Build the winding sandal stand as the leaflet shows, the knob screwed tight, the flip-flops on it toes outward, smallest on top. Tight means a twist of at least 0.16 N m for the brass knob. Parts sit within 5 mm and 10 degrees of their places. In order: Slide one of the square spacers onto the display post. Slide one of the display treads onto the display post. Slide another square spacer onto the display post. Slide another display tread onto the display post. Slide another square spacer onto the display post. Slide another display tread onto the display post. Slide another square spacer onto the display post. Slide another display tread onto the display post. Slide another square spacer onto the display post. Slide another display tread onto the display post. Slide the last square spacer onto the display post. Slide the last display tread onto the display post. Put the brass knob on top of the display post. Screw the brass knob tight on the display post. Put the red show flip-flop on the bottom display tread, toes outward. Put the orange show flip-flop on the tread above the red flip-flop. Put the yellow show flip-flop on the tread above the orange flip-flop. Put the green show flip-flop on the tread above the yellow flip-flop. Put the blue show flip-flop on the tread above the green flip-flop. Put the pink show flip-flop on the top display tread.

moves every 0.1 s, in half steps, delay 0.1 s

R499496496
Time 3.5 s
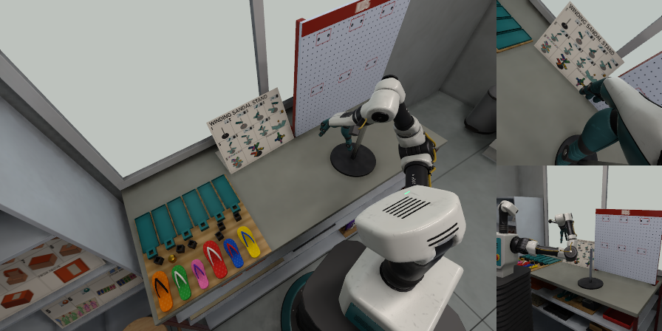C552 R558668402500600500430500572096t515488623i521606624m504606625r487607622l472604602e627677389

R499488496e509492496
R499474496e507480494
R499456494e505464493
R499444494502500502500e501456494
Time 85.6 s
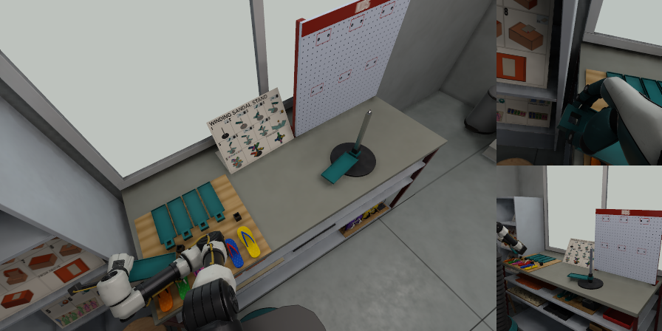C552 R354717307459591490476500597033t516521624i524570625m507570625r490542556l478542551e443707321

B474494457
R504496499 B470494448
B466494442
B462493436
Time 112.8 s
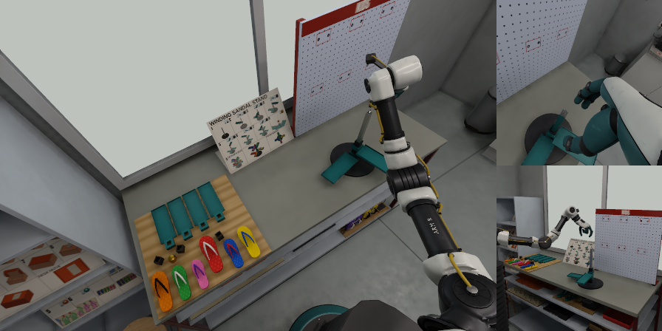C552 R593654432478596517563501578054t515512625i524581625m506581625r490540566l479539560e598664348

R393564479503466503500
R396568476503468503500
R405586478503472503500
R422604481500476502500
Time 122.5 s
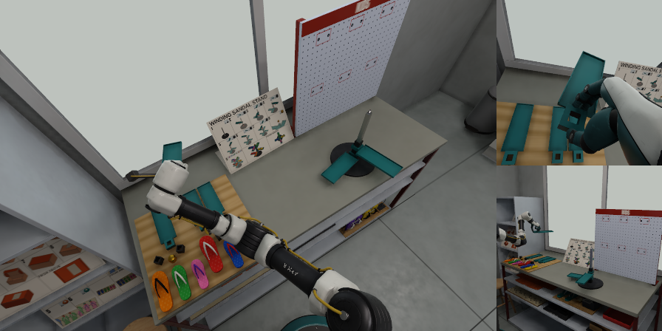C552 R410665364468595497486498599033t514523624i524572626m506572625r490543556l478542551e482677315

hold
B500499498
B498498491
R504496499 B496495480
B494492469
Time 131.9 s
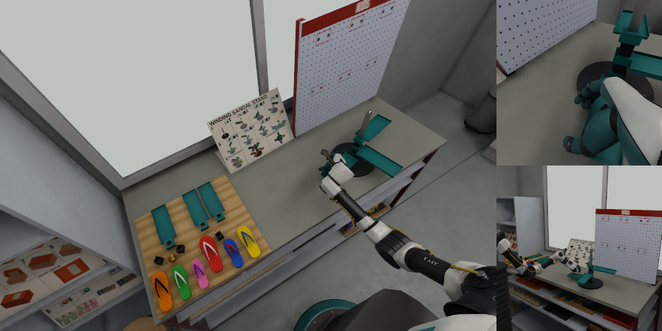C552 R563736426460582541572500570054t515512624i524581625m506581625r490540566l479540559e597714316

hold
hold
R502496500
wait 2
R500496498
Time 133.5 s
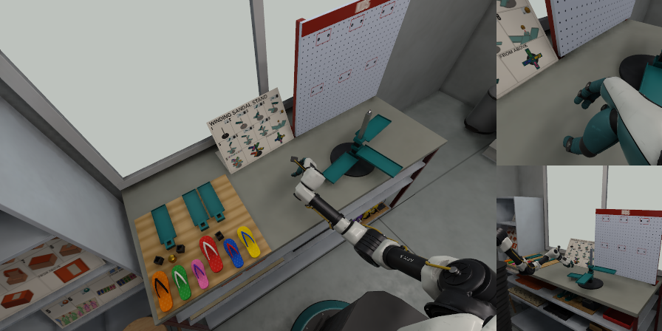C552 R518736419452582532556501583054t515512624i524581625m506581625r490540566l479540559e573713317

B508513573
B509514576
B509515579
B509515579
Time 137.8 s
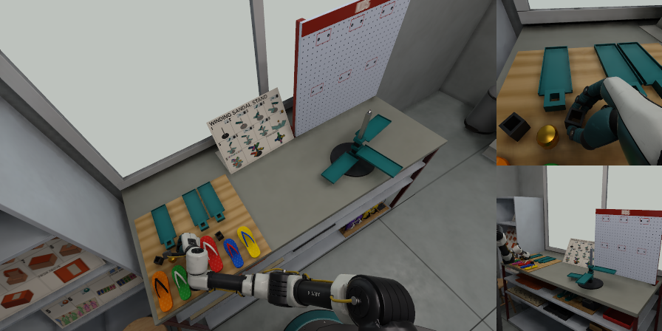C552 R395748336443582496493500600023t515528624i524566626m506566625r490540563l479539557e502712288

Rr500500497
R502496498r500500497l501501498
Ri499491498l500500498
Rr500501497l500500498
R502496498
Rl500501498
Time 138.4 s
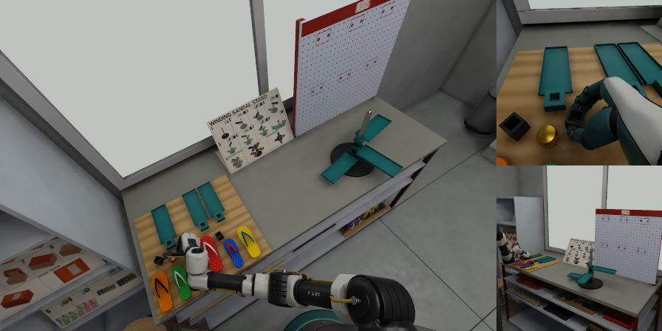C552 R395748336443582496493500600023t515528625i524566626m507566625r491540558l479540553e502712288

hold
Rt502518495r499501499
hold
R501494496r499501499l500501499
R501478496
R499458496
R502440498
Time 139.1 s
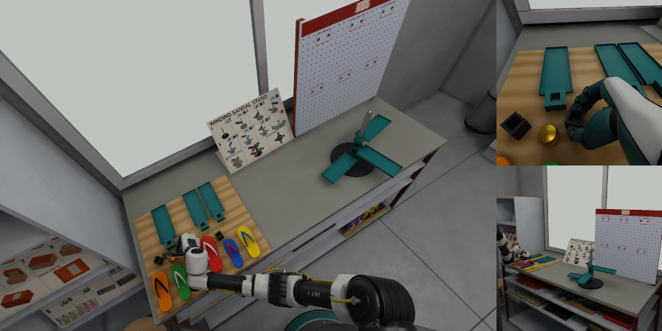C552 R395746335443582496493500600023t515528625i524566626m507566625r490542556l478541551e502712287

R502434500
R504440499
R504454499
R502474500
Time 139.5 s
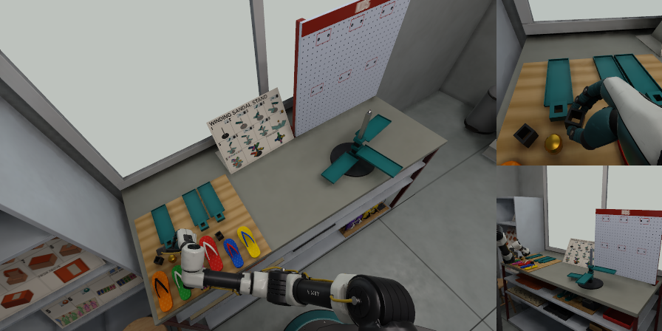C552 R395734335442582496493500600023t515528625i524566626m507566625r490542556l478542551e501711289

hold
R502496500
hold
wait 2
B500500498
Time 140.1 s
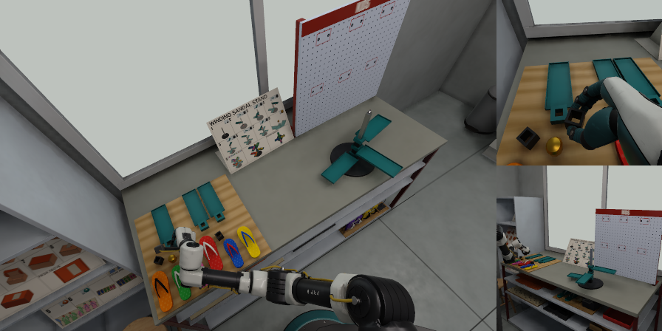C552 R395732336443582496493500600023t515528625i524566626m507566625r490542556l478542551e500710289

B499498491
B497496480
B496495469
Rt503518495i498491497r500501500 B494493458
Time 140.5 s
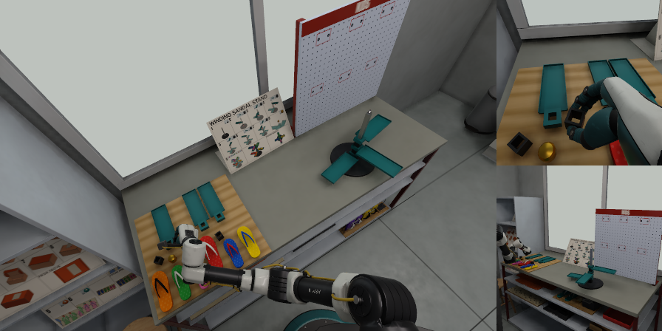C552 R399732341443582498496500600023t515528625i524566626m507566625r490542556l478542551e503710291

B493491449
B492490442
B491489436
B490488429
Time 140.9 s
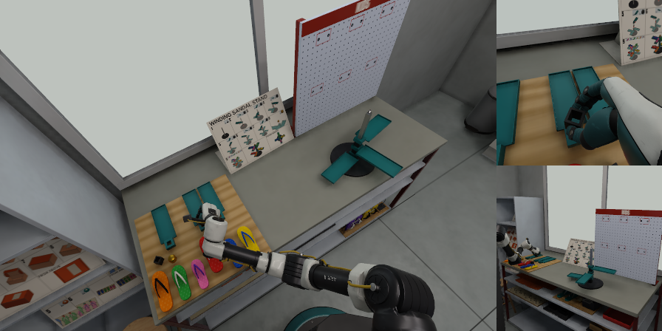C552 R422732366443582506511500599023t516528625i523566625m506566625r490543556l478542551e517711302

B489488425
B489488423
B489487422
B489487421
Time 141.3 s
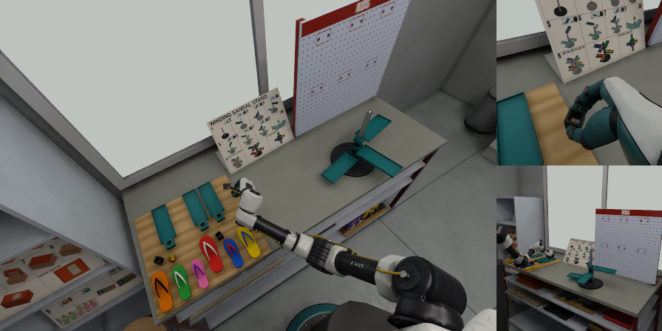C552 R468732400446582520536500593023t516528625i523566625m506566625r490543556l478542551e547711314

B490488424
B490488428
B490488432
B491490439
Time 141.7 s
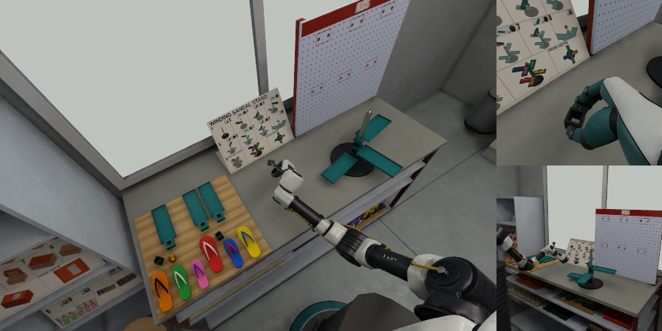C552 R509732418451582531554500584023t516528625i523566625m506566625r490543556l478542551e566711318

B493491447
B494492455
B495494465
Rt501518495 B497496475
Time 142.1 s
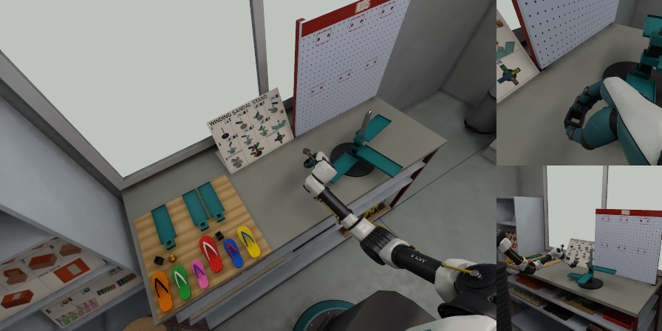C552 R549732427458582539568501573023t516528625i523566625m506566625r490543556l478542551e588710318

B499498486
R500496498500500498500
hold
hold
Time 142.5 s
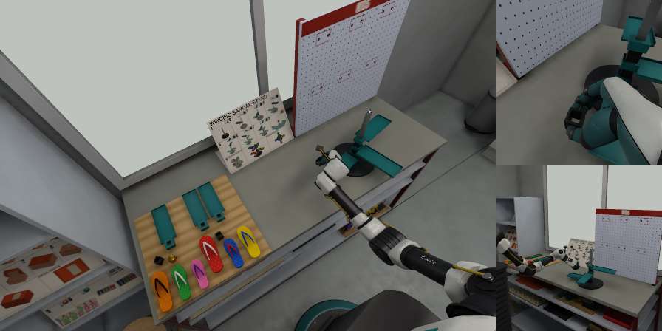C552 R557732428459582540571500571023t516528625i523566625m506566625r490543556l478542551e591710318

R501496496
hold
hold
R500496498
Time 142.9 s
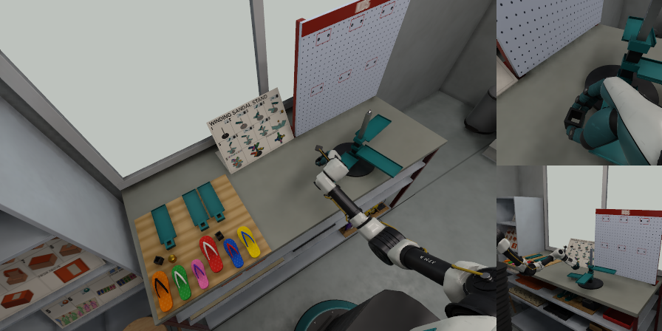C552 R557732428460582540571500571023t516528625i523566625m506566625r490543556l478542551e591710318

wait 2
Rt500518495i500491498
R502494498
R506478499
R512456499
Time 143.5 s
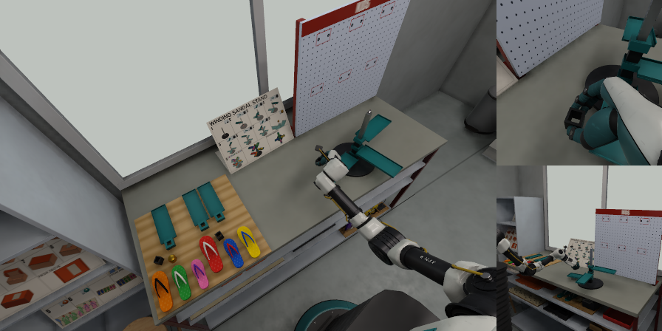C552 R557732428459582540571500571023t515528625i524566626m507566625r490543556l478542551e591710318

R519428504
R528408506500502500500
R535392509
R537384508500502500500
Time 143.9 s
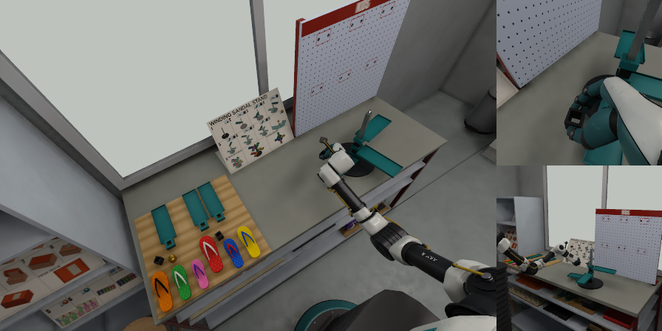C552 R562716429460582541571500570023t515528625i524566626m507566625r490543556l478542551e594706324

R539382508
R541384509500502498500
R546386512500504498500
R549386516
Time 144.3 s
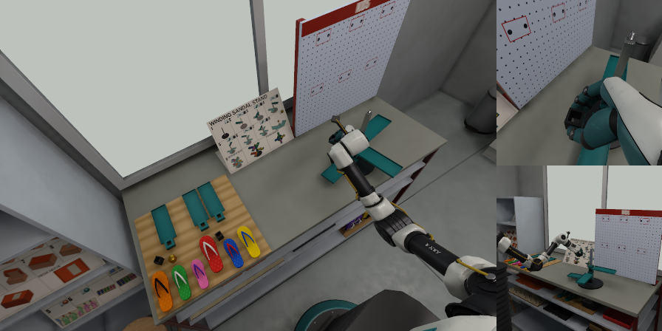C552 R570695431461582541572500569023t515528625i524566626m507566625r490543556l478542551e596700331

R555390518502502500500
R562396521502504500500t502518495
R571406523
R577420526500504500500
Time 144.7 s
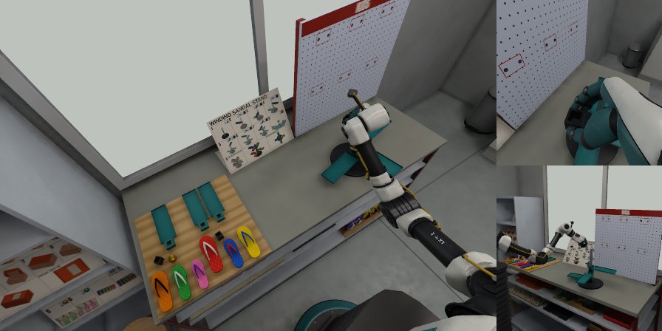C552 R583670437462582543574499567023t515528625i524566626m507566625r490543556l478542551e602683342

R584456526502506500500
R584492526
R561520517502504500500
R532530507
